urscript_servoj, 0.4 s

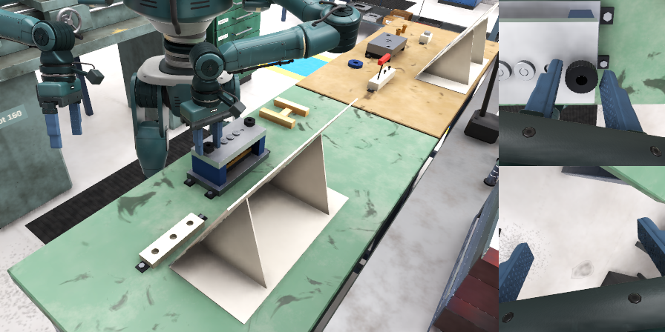R joints 73 61 -85 127 -121 80 -21, 423 -223 146, 35 0 -94, 94 -1 35, 104. L joints 82 31 -95 106 -100 82 112, 416 88 115, 1 -1 -100, 59 -81 1, 38. Torso joints 480. Base. Camera 1139 121 644, -77 7 -63, 5 100 5
servoj([1.2821, 1.0569, -1.4804, 2.2173, -2.1113, 1.3925, -0.3608]) # right
rq_move(14) # right
servoj([1.4259, 0.5439, -1.6610, 1.8513, -1.7434, 1.4384, 1.9546]) # left
rq_move(166) # left
set_torso([0.480])
set_base([0.000, 0.000, 0.0000])

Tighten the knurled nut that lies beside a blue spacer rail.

servoj([1.2817, 1.0566, -1.4809, 2.2170, -2.1125, 1.3918, -0.3606]) # right
servoj([1.4084, 0.5421, -1.6421, 1.8439, -1.7487, 1.4556, 2.5501]) # left
rq_move(217) # left
set_base([0.000, 0.000, -0.0001])
